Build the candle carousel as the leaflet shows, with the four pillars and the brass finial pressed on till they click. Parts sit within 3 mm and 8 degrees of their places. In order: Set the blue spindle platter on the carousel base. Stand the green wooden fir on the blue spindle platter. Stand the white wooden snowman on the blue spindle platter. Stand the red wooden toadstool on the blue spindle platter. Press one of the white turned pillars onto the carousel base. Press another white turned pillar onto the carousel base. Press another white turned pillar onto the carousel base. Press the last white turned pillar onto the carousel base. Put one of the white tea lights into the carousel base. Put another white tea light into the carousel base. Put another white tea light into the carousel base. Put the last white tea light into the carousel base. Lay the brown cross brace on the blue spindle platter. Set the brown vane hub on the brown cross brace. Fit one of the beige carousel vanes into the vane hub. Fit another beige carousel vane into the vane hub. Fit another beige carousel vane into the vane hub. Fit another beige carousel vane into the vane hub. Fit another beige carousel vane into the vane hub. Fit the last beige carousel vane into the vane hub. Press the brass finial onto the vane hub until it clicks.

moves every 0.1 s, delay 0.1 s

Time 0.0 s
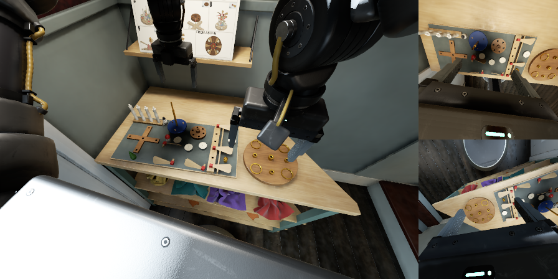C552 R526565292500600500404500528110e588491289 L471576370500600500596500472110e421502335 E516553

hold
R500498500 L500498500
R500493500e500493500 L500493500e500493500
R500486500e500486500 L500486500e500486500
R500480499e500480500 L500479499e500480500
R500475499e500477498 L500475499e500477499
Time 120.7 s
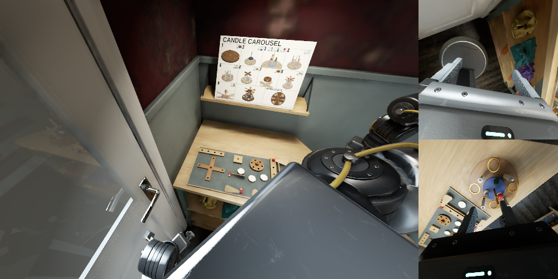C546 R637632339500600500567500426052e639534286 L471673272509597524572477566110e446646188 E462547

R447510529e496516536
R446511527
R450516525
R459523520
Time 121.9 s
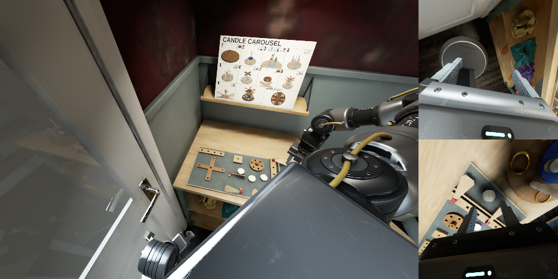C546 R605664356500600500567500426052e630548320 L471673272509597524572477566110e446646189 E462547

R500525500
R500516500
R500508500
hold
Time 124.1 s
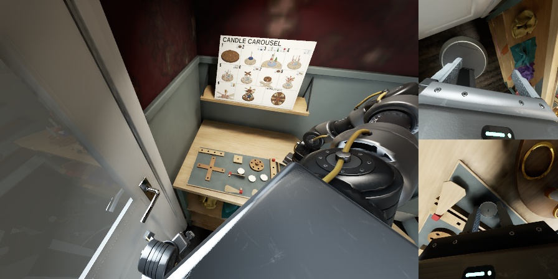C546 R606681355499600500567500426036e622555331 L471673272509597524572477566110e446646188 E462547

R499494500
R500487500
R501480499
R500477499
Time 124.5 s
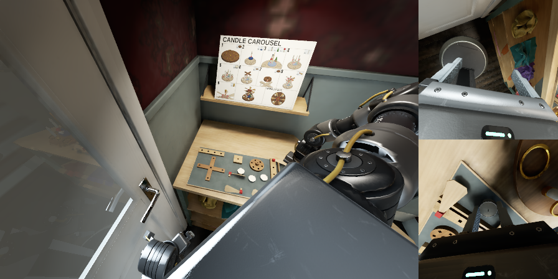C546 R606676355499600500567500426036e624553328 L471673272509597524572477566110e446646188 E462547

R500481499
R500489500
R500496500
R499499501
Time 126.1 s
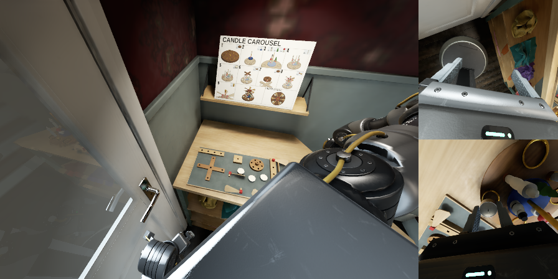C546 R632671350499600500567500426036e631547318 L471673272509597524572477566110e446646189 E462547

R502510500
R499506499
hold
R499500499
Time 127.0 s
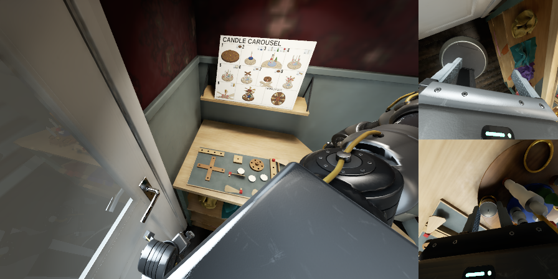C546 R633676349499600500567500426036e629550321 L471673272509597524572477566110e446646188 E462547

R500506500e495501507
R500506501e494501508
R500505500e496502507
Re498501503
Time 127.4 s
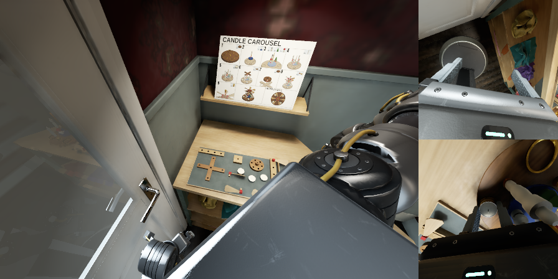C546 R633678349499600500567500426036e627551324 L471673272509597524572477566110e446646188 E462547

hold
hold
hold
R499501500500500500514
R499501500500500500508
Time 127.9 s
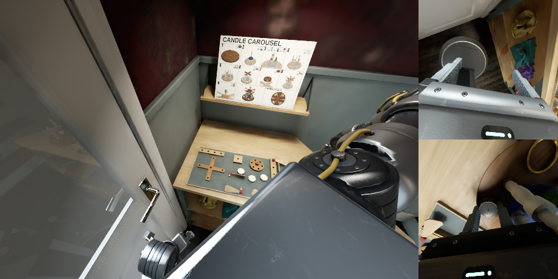C546 R633678349500600500567500426036e627551324 L471673272509597524572477566110e446646189 E462547

hold
hold
R499495501
R497485501500499500500
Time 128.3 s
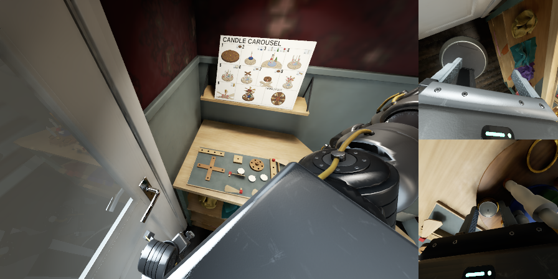C546 R633679349500600500567500426046e627551324 L471673272509597524572477566110e446646189 E462547

R487478502500498500500
R471477503500495500500
R456483505500493500508
R449492507500492500500
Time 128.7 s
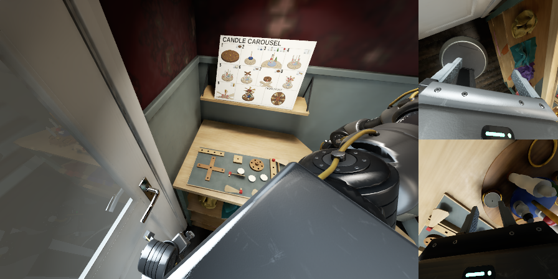C546 R625670350500600500571500429044e629546320 L471673272509597524572477566110e446646189 E462547

R446497508500491500500
R444499508500491500500
R444499508500491500500
R445499507500491500500
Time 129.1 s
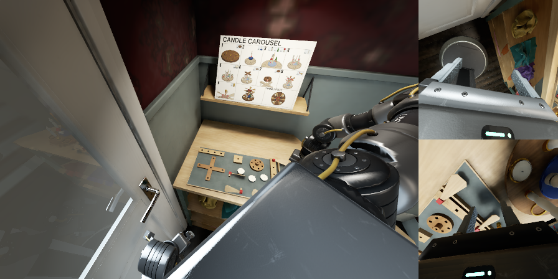C546 R603669353500600500579500439052e626549326 L471673272509597524572477566110e446646188 E462547

R445498506500491500500
R445498506500491500500
R445498506500491500500
R445498505499491500500
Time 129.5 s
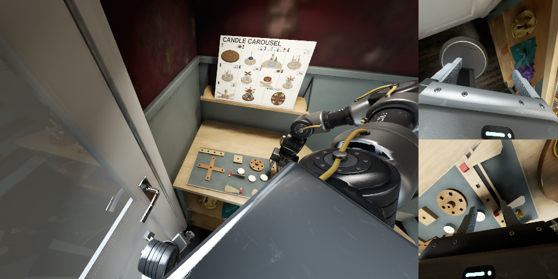C546 R584668355500600501585500448052e620554333 L471673272509597524572477566110e446646189 E462547

R445498504499491500500
R445498505500491500500
R444499505500491500500e462516530
R446499506500491500500e459514529
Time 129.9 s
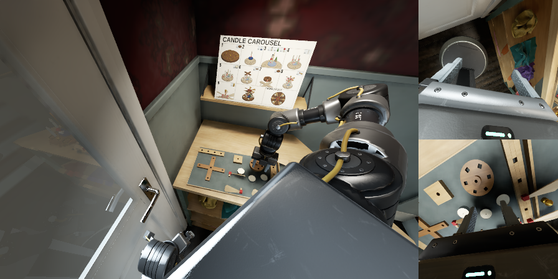C546 R561667357500600500591500459052e609562344 L471673272509597524572477566110e446646188 E462547

R455503506500492500500
R471511504500495500500
R485515502
R496512501
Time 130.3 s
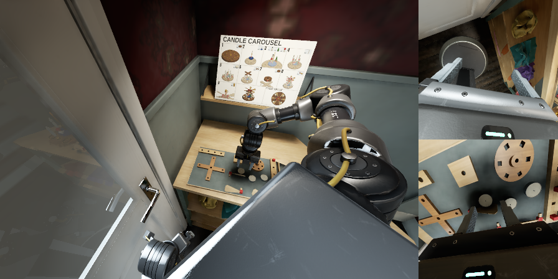C546 R543669359500600500595500469052e595567354 L472673272509597524572477566110e446646188 E462547

R500507500
hold
hold
hold
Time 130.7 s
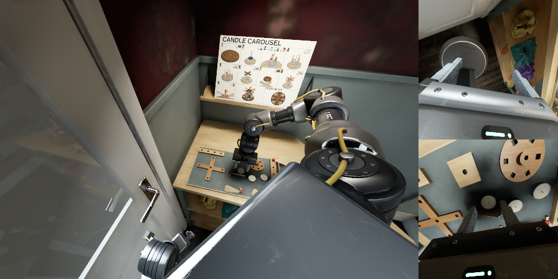C546 R542673360500600500595500469052e592569354 L471673272509597524572477566110e446646189 E462547

R502509501
R504517501
R504518501
R501512501
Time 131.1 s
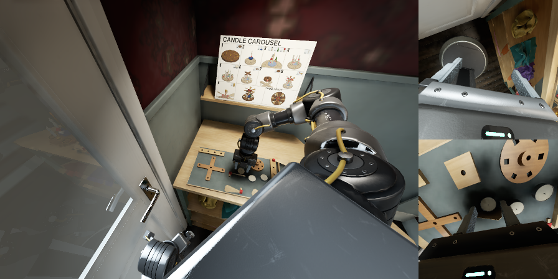C546 R543676360500600500595500469052e592570354 L471673272509597524572477566110e446646189 E462547

R499509501
R498507500
hold
hold
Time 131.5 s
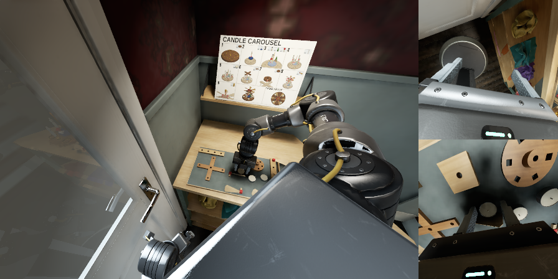C546 R543681360500600500595500470052e591573355 L472673272509597524572477566110e446646189 E462547

hold
R500500500500500500460
R500500500500500500460
R500500500500500500460
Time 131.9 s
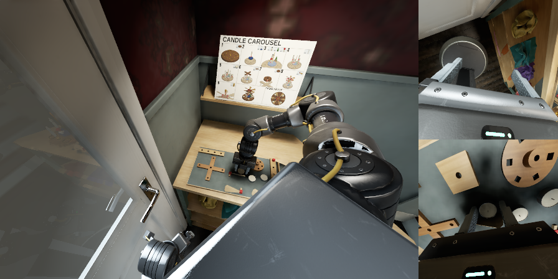C546 R543681360500600500595500470037e591573354 L471673272509597524572477566110e446646189 E462547

R500500500500500500463
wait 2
R500496500
R500490500
R500483500
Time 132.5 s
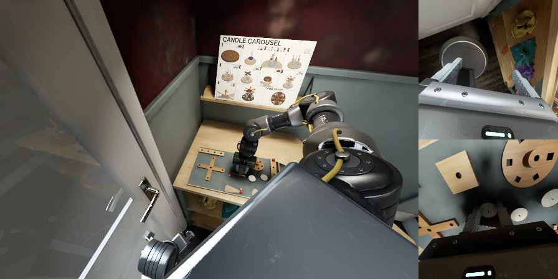C546 R543680360500600500595500470036e591573354 L471673272509597524572477566110e446646189 E462547

R500478499
R500478500
R500485499
R500492500
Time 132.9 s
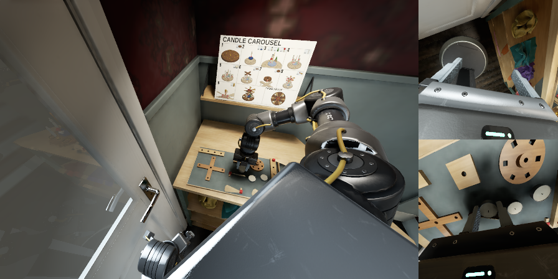C546 R543673360500600500595500470036e593569354 L471673272509597524572477566110e446646189 E462547

hold
R500499500
hold
hold
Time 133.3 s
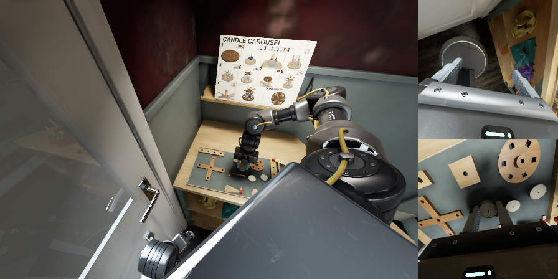C546 R543670360500600500595500470036e594568354 L471673272509597524572477566110e446646188 E462547

R510500495500497500500
R521500489500495500500
R535499482500492500500
R545498477500489500500
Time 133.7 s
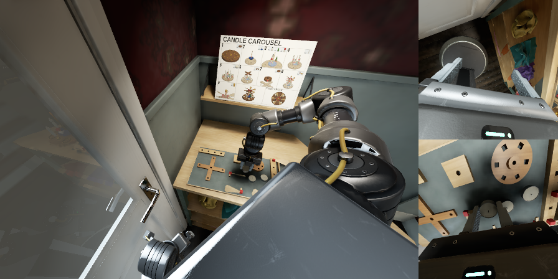C546 R549670357500600500597500474036e598567352 L472673272509597524572477566110e446646188 E462547

R551499474500487500500
R550499474500488501500
R551499474500488500500
R551499475500488500500
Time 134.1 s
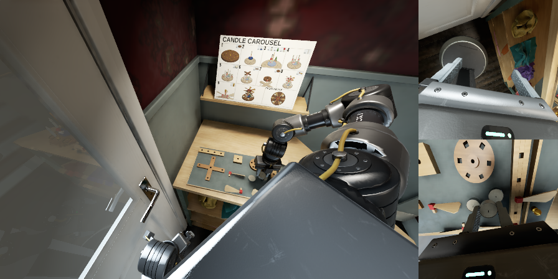C546 R571670346500600500600500493036e616558338 L471673272509597524572477566110e446646189 E462547

R552498474500487500500
R551497475500488500500e526475467
R552498475500488500500e522478469
R551500475500487500500e518478471
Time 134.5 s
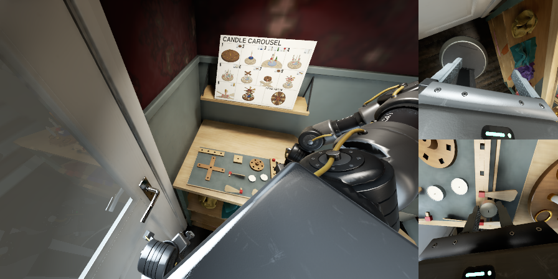C546 R590669337500600500600500509036e624550328 L471673272509597524572477566110e446645189 E462547

R551499475500487501500e514477474
R552499474500487500500e512479475
R551498474500488500500e510482477
R548499475500488500500e507487482
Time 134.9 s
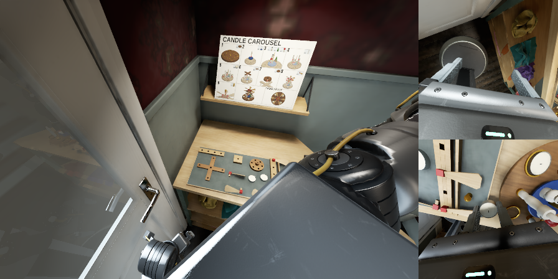C546 R611669327500600500596500526036e630542317 L471673272509597524572477566110e446646188 E462547

R539505480500491500500e504496490
R527511486500493500500e500505501
R513513493e497509509
R504511498e496508511
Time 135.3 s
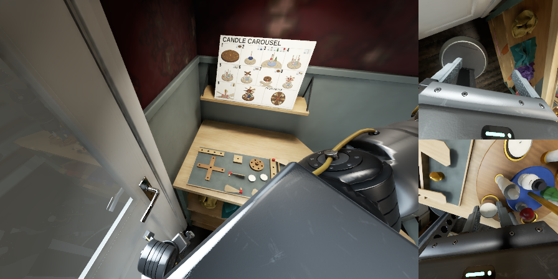C546 R625673320500600500592501538036e632540314 L471673272509597524572477566110e446646189 E462547

R499508500e496507510
R499504499e495504510
hold
R500500499
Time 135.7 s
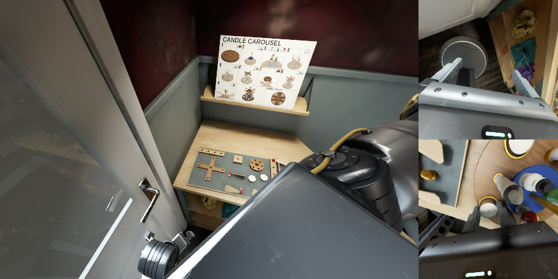C546 R626674319500600500592500538036e630542318 L471673272509597524572477566110e446646189 E462547

hold
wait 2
R499500501
R499501501
R499503501e496503508
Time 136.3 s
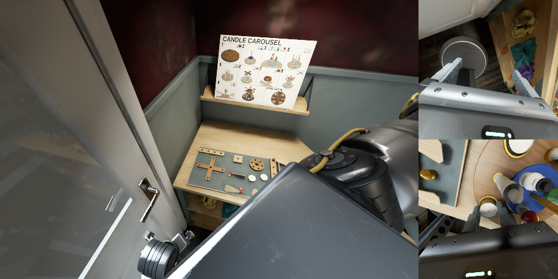C546 R625675319500600500592500538036e630542318 L471673272509597524572477566110e446646189 E462547

R500505500e494504512
R500505500
R500506500
R501505500
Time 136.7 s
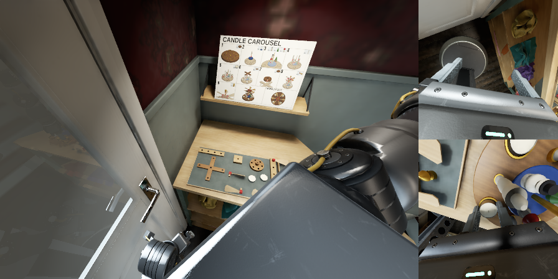C546 R625677320500600500592500538036e628545321 L471673272509597524572477566110e446646188 E462547

R500504500e496504507
R499503500
hold
R499501500
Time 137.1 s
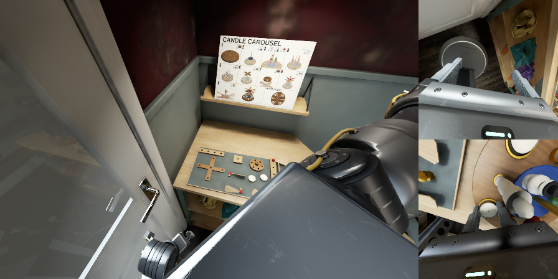C546 R626678320500600500592500538036e627546323 L472673272509597524572477566110e446646189 E462547

hold
hold
R500501500500500500514
R500501500500500500508
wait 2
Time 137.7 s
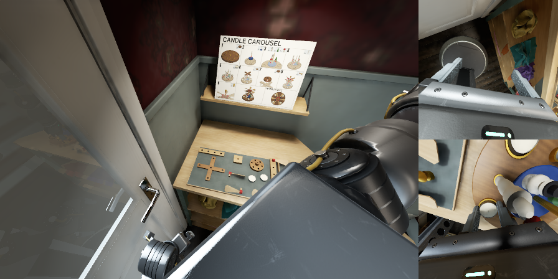C546 R626678320500600500593500538044e627546323 L472673272509597524572477566110e446646188 E462547

R498495500
R497484501
R488475505
R473471510
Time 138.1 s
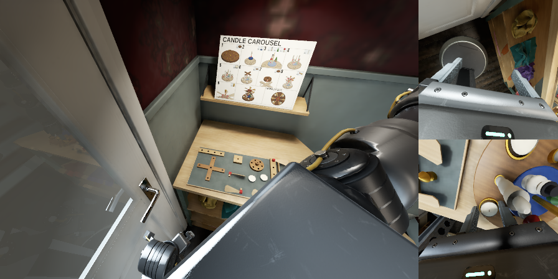C546 R625676320500600500592500538044e628543321 L471673272509597524572477566110e446646188 E462547

R458476515500500500508
R449487520
R445497523
R446501525
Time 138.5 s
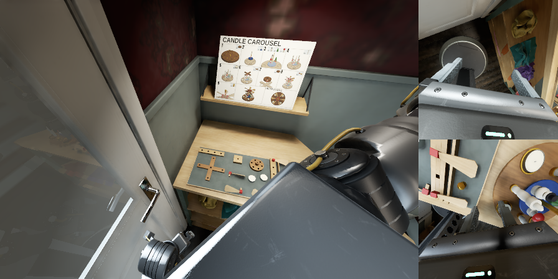C546 R608667327500600500592500538052e628539321 L472673272509597524572477566110e446646189 E462547

R446501525
R445501525
R443500525
R444499524
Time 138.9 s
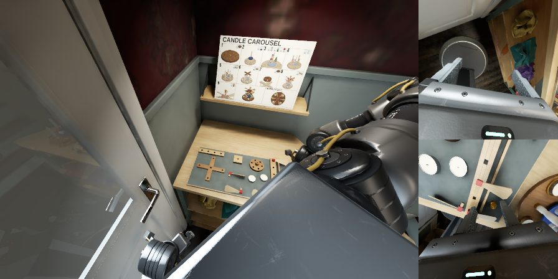C546 R588667335500600500592500538052e624547328 L471673272509597524572477566110e446646188 E462547

R444500523
R446501523
R453506520
R464512514
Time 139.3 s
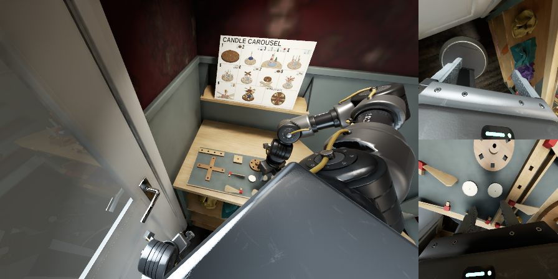C546 R563667346500600500593500538052e611563342 L471673272509597524572477566110e446646188 E462547

R478515508
R491512503
R498508500
hold
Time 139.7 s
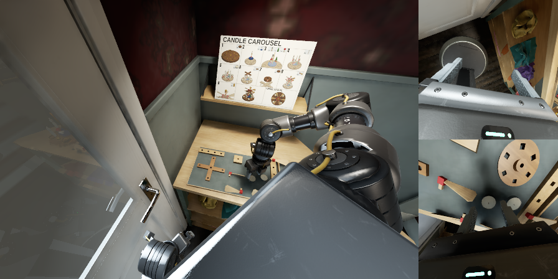C546 R555672349500600500592500538052e606569345 L472673272509597524572477566110e446646188 E462547

hold
hold
R501508500
R502516500e495504503
